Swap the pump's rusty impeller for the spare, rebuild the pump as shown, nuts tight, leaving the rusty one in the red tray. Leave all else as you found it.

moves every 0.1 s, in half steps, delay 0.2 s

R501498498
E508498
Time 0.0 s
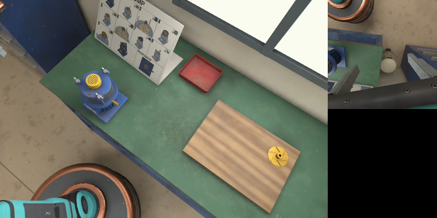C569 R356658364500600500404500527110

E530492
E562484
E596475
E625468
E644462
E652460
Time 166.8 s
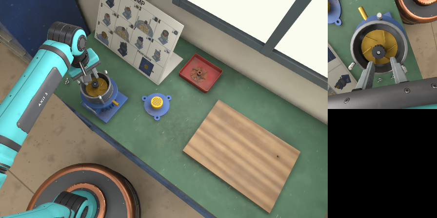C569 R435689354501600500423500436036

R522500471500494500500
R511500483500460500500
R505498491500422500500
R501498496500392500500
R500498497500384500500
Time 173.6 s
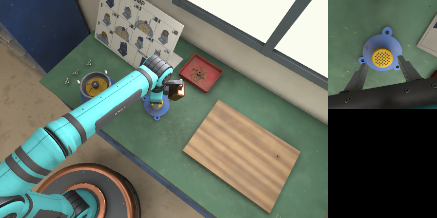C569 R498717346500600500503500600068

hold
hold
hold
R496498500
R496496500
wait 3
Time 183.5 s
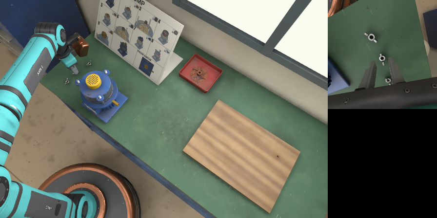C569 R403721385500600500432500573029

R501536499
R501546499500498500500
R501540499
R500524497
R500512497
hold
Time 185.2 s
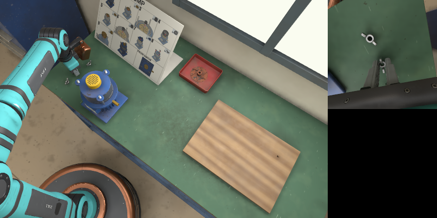C569 R403726385500600500431500573015

hold
R500496497
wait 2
R503464497500494500500
R506428494500488500500
R515390490500482500500
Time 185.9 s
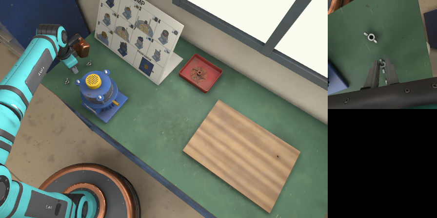C569 R403723385500600500431500572015

R527370484500478500500
R544366477500476500500
R561372467500474500500
R581384456500474500500
R596400448500472500500
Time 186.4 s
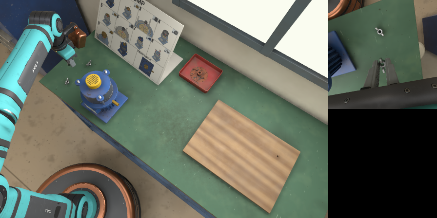C569 R408701383500600500422500563015

R611420443500474500500
R620436438499474498500
R627454435499474498500
R628466433501474497500
R617480438499476498500
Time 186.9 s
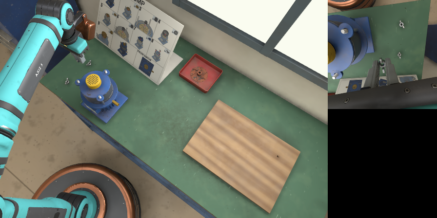C569 R425685373499600500413499549015

R597490448499480498500
R564496466
hold
R512498491
hold
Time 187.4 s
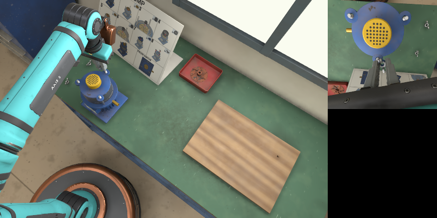C569 R448680362499600500406499534015

hold
hold
R499508498
R499518498
R499524498
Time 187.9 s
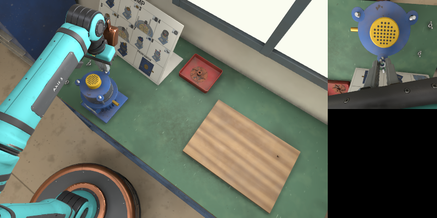C569 R449681362500600500406500534015

R499522498500506500500
R497514499500542500500
R499508498500586500500
R499500498502620499500
R501500497502628499500
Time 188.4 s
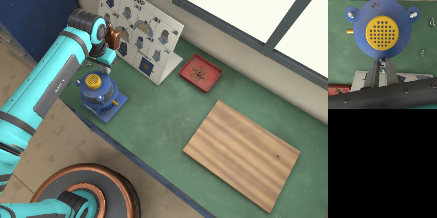C569 R449685362500600500414500550015

R500500497500596500500
R500500497500554500500
hold
hold
hold
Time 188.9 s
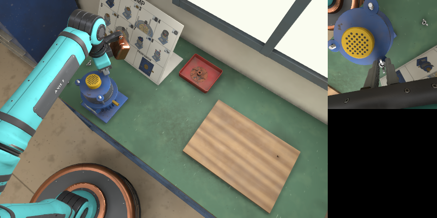C569 R449685362500600500456500590015

hold
R501500498500500500515
R501500498500500500511
hold
hold
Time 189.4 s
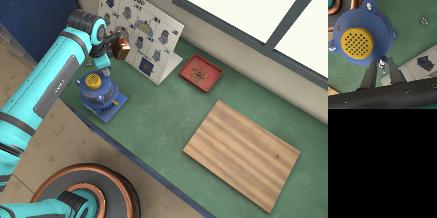C569 R449685362500600500457500590030

R499486497500492500500
R499468497500480500500
R496462500500466500500
R490470506500460500500
R487484511500456500474
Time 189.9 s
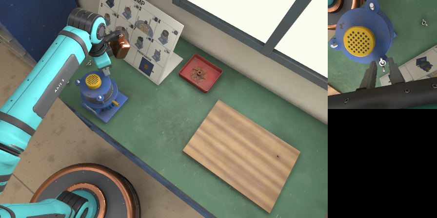C569 R449682362500600500452500588026

R484494513500456500500
R483498515500456500500
R483498514500456500500
R493504516500464500500
R510512518500476500500
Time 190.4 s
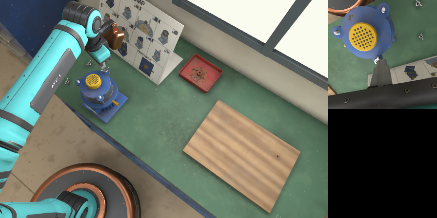C569 R446680365500600500426500567000

R534518511
R556514498
R556506471
R538500443
R503498429
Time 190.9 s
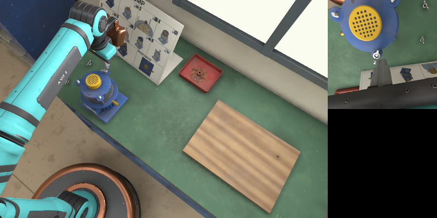C569 R451683367500600500419500559000

R465498434
R437498464
R425498503
R441498541
R472498567
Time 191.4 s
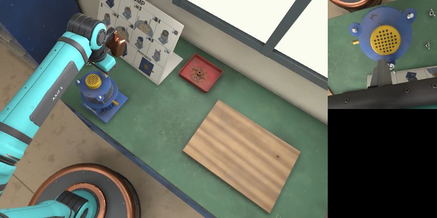C569 R448683356500600500419500559000

R512500568
R550500552
R568500515
R568498475
R544496441
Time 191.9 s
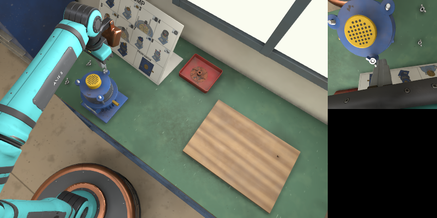C569 R447683367500600499419500559000

R509496424
R469498434
R437498462
R427498499
R438500540
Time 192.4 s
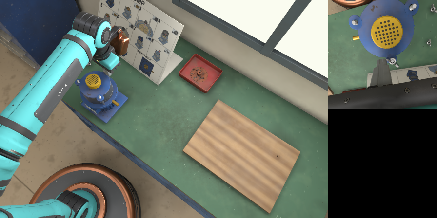C569 R452683357500600500419500559000

R469500562
R509500570
R545498551
R569498519
R567498481
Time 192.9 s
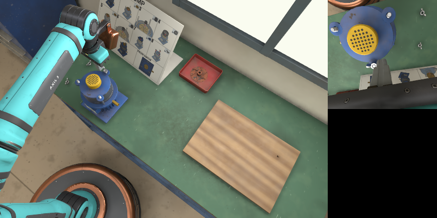C569 R446683366500600499419500559000

R548498443
R513498426
R471498430
R442498458
R426498494
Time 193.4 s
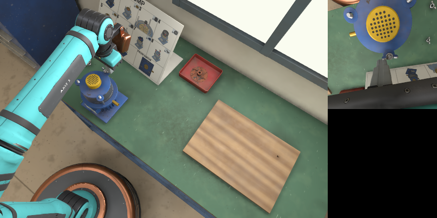C569 R453683358500600500419499559000

R439500535
R464500563
R503500569
R543498555
R565498522
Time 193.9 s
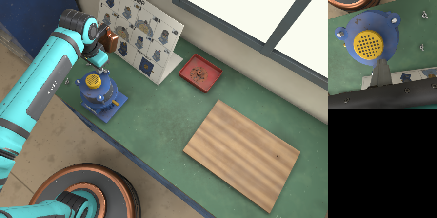C569 R444683364500600500419501559000

R571498483
R556498462
R536498464
hold
hold
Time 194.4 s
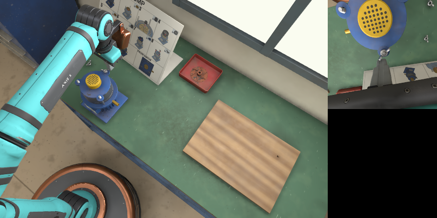C569 R454684364500600500419500559000

hold
hold
R484498477
R471498460
R468498456
hold
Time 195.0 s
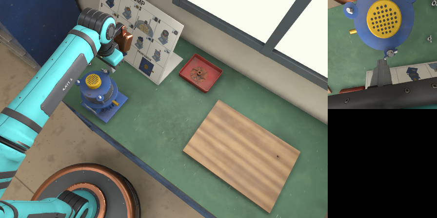C569 R455684360500600500419500559000

hold
hold
hold
hold
R497468500
R492440503
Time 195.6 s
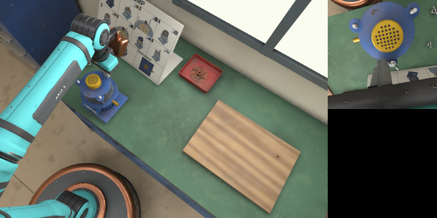C569 R452684357500600500419500559000

R474414526502498499500
R453412551500496500528
R430436578500496500500
R415466595500494500500
R408500602
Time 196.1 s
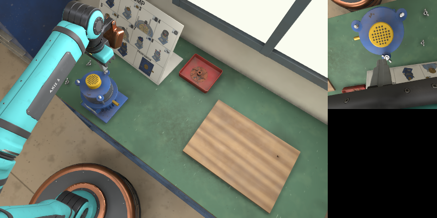C569 R449673360500600500419500558000

R407528604501494502500
R411556600
R417578592501494502500
R427598582
R438612569500494500500
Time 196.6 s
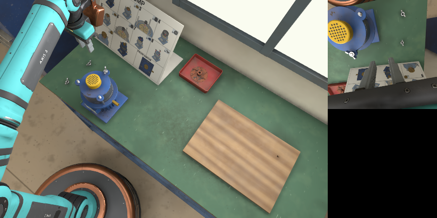C569 R432673380501600500417500555028

R450626556
R460634545501494502500
R471640532
R477638524501496502500
R485626514502496499500
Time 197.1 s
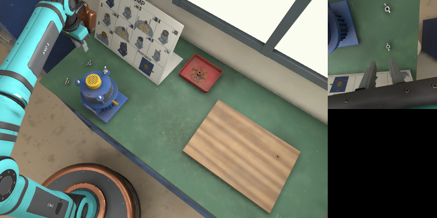C569 R419698395500600500414501552028

R492604507502496499500
R497568499
hold
hold
hold
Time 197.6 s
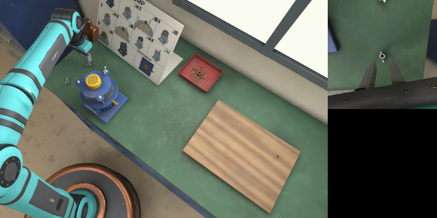C569 R416720398501600500413501550028

R500498500
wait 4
R502496499
hold
hold
hold
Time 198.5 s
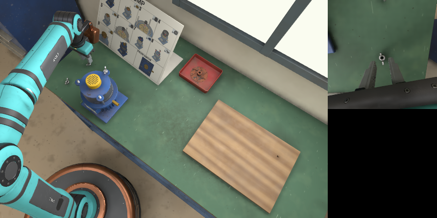C569 R416721398501600500413500550028

R499518498
R501536497
R501546497
R501540497
R501524497
R499512498
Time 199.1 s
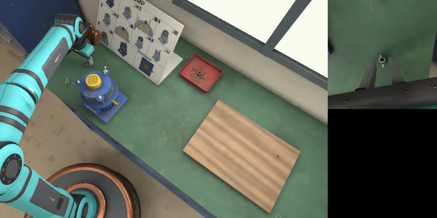C569 R416726398501600500413500550028

hold
hold
hold
R502498499500500500472
hold
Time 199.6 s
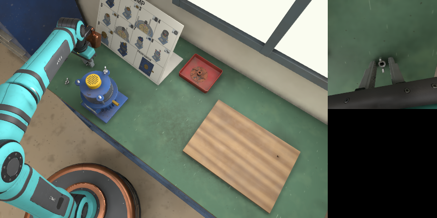C569 R416729398501600500413500550028

hold
hold
R501484497
R501462497
R501454497
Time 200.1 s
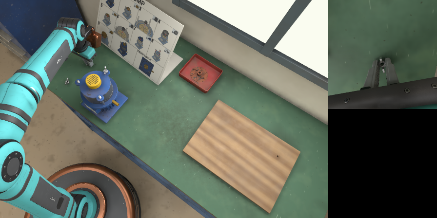C569 R416729398501600500413500550015

R499462498
hold
hold
hold
hold
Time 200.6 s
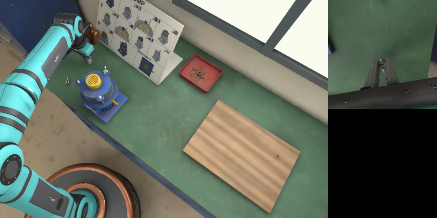C569 R416723398501600500413500550015

R502466496501502502500
R503432494501506502500
R506396487500508500500
R510378478500510500500
R515370467500512500500
R521368454500512500500
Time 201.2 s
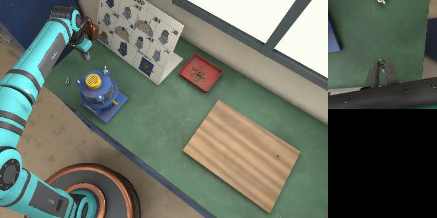C569 R417710397500600500415500553015

R526374441500512500500
R531382428498512501500
R537392416498512501500
R544402407498512501500
R548416397499512498500
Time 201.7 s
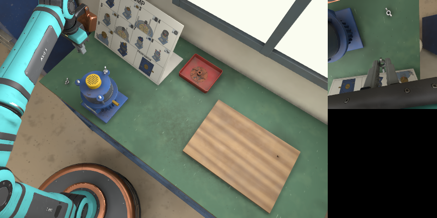C569 R422686385500600501420499560015

R552430387499512498500
R553446381499512498500
R557458378500512500500
R558474374500512500500
R558490373499512499500
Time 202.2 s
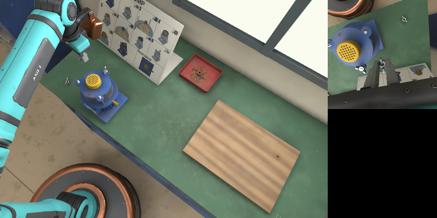C569 R433672363500600501425499566015

R558510374499512499500
R555530381499512499500
R543548404499510499500
R529558433499508499500
R516546463
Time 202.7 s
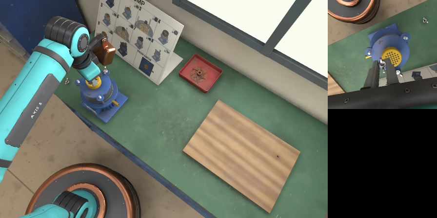C569 R444674339499600501431499573015

hold
hold
hold
hold
hold
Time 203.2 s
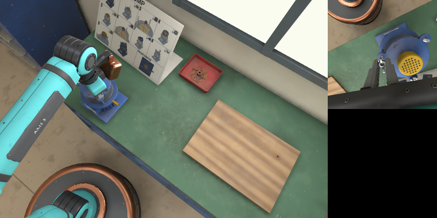C569 R446680335500600500432500574015

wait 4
R498510496
R498518496
R498524496
R499522499500508500500
R499516499500544500500
R500510497500586500500
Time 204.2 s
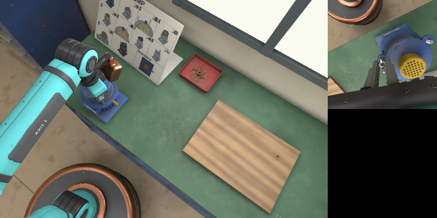C569 R446683335500600500433500574015

R500502497500618500500
R499500497500626500500
R499500497500596500500
R500500498500556500500
hold
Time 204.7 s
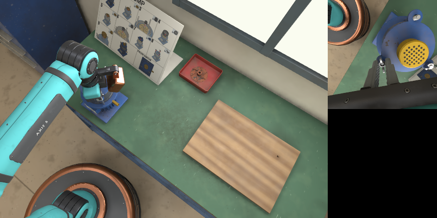C569 R446685335500600500495500600015

R500500496
hold
hold
R500500496500500500514
R500500496500500500511
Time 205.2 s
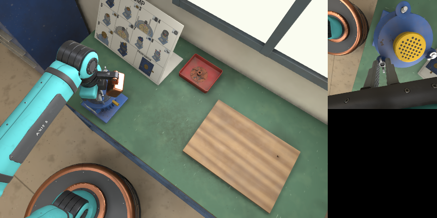C569 R446685335500600500505500600015

R500500498
hold
R498488500500494500500
R498470498500480500500
R500462494500468500500
R502470488500462500500
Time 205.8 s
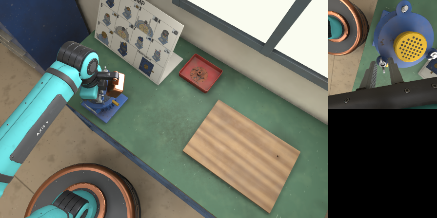C569 R446684335500600500503500600026

R505484482500460500474
R506492476500460500500
R506496475500458500500
R505498475500458500500
R497504481500466500500
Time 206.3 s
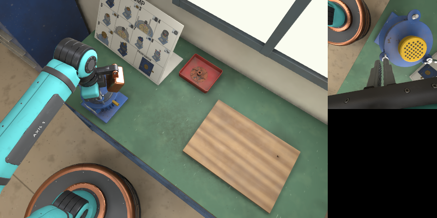C569 R447680332500600500477500597000

R479514487500478500500
R463518502
R450514526
R463506549
R490500566
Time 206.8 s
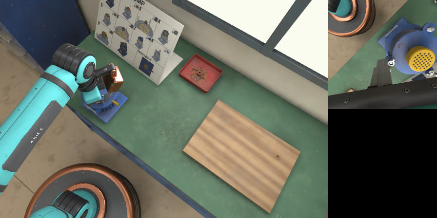C569 R444682330500600500459500591000

R528498561
R558498537
R569498498
R562500460
R532500433
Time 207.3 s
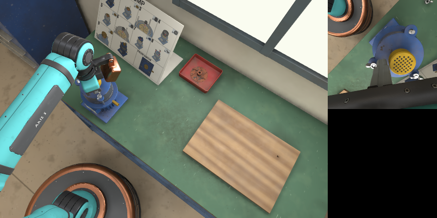C569 R444683340500600499459500591000

R492498424
R456498441
R430498475
R430498515
R449498552
